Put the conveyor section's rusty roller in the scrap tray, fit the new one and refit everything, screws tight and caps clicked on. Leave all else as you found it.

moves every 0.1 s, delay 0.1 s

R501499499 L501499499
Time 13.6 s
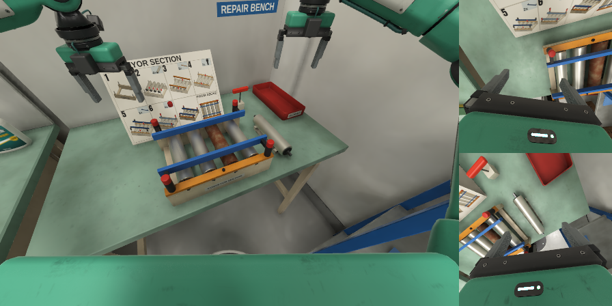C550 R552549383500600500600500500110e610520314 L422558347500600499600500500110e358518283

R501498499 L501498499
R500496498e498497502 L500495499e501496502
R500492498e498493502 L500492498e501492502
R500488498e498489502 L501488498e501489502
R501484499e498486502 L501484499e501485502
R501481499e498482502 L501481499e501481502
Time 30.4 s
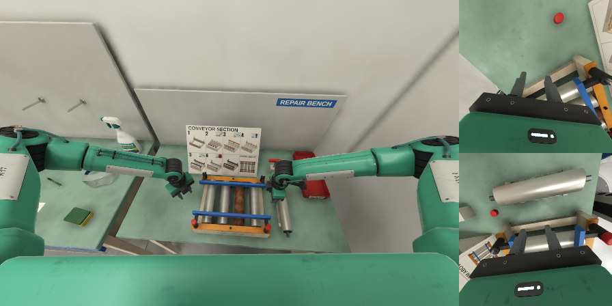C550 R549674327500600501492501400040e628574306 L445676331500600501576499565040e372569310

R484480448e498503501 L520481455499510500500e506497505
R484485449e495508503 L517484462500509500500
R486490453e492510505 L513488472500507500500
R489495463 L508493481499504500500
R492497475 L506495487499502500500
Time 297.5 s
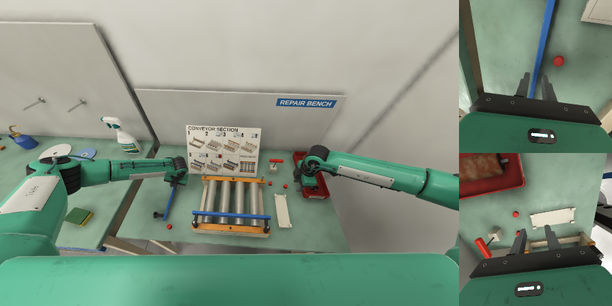C550 R580665338500600500493500400039e647581280 L421694354464593503593536493025e377593307

hold
L497506499
L494513499
L492516499
L493514500
L496510499
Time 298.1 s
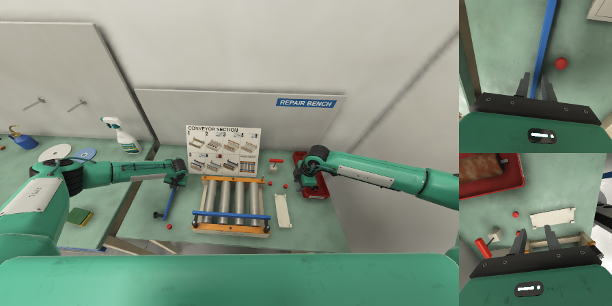C550 R580665338500600500492500400039e647581280 L419699354464593503593536493025e378595306

L499503499
hold
L500498499500500500475
hold
hold
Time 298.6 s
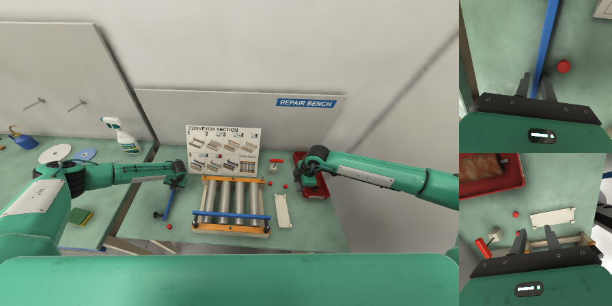C550 R580665338500600500492500400039e647581280 L418701354464593503593536493018e378596306

hold
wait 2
L499491500
L499482500
L500470499e492483502
L500462498e490479502
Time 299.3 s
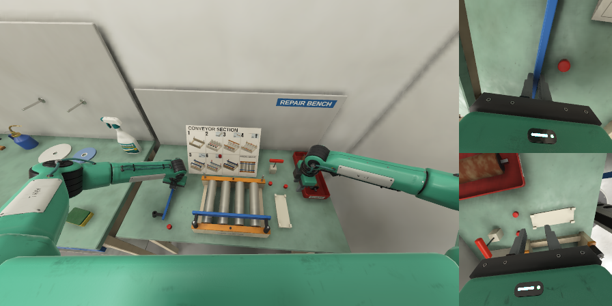C550 R580665338500600500492500400039e647581280 L418698355464593503593536493011e377594306

L499457499e489478501
L500457499
L500456499
L500459499499501500500
L501468499
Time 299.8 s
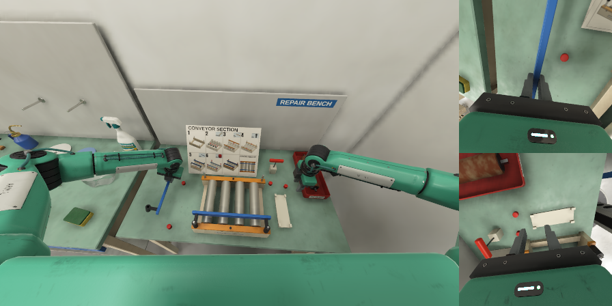C550 R580664338500600500492500400039e647581280 L418676354464593503593536493011e370583305

L503477499499502500500
L506485499499503500500
L510490499499504499500e505495506
L513494498498506499500e507495508
L514495498497507499500
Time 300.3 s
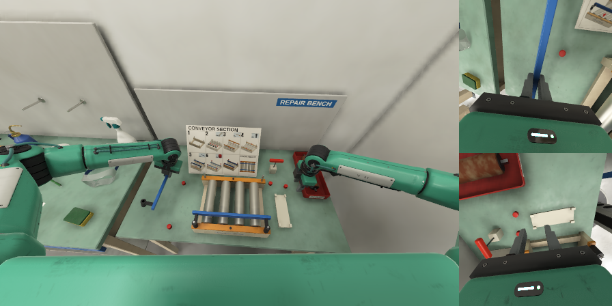C550 R580664338500600500492500400039e647581280 L421665354465594503593535488011e368578305

L514496498497507498500
L516496497497508498500
L524494497496512497500
L530493497495515497500
L526494497496513497500
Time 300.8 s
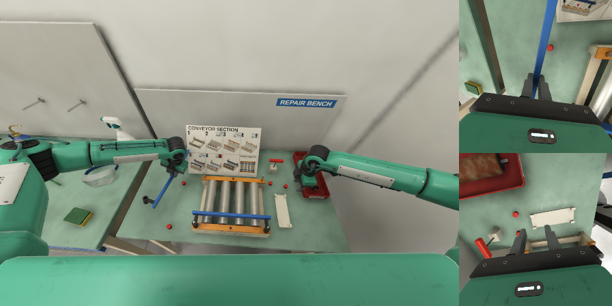C550 R580664338500600500492500400039e647581280 L430663354469595502591531471011e372577309

L518495497498509498500
L515496498498508498500
L516496498497509498500
L520495497497511497500
L522495497497511497500e513497510
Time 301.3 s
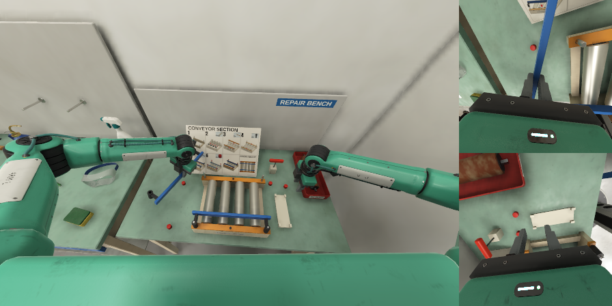C550 R580664338500600500492500400039e647581280 L441661353473596502584524452011e377577313

L518496497498509498500
L513497498499507499500
L519497497498510498500
L530497497496516496500
L542496496495522495500
